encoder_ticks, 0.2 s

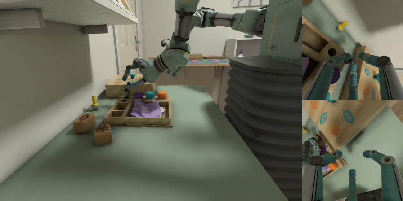R joints 107 57 -105 131 -126 84 33, 456 -222 118, 36 13 -93, -87 -31 -38, 60, tips 0 -38 147, 33 19 146, -33 19 146. L joints 117 -14 -146 100 -164 61 126, 619 -86 91, 84 -19 -51, 49 -14 86, 20, tips 0 26 146, 14 -6 148, -13 -4 147. Torso joints 262. Base. Camera 455 566 261, 10 -93 -35, -99 -10 -3
3270,2692,854,3538,615,3000,2427,60,0,-38,147,33,19,146,-33,19,146,3382,1885,390,3186,181,2738,3486,20,0,26,146,14,-6,148,-13,-4,147,262,0,0,2048

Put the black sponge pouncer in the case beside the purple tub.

3270,2692,854,3538,615,3000,2427,60,0,-38,147,33,19,146,-33,19,146,3370,1881,387,3179,182,2739,3480,5,0,26,147,6,-5,145,-5,-4,144,262,0,0,2048
